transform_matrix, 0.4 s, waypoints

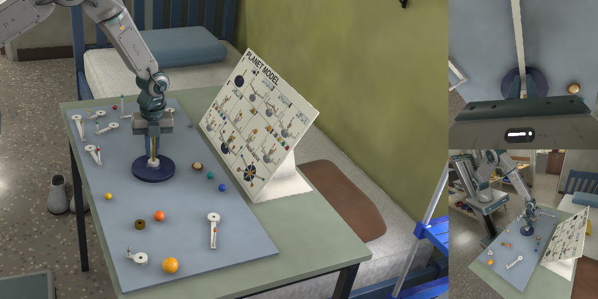R 569 32 45, 0 -1 -100, 100 -9 0, 11. Base. Camera 327 -1138 865, 31 77 -56, 95 -31 9
matrix: 0.086 0.996 0.001 0.569 0.996 -0.086 -0.005 0.032 -0.005 0.001 -1.000 0.045; gripper: 0.011
base: 0.000 0.000 0.000

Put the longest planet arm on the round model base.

matrix: 0.093 0.996 -0.008 0.568 0.996 -0.093 -0.005 0.032 -0.006 -0.007 -1.000 0.045; gripper: 0.026
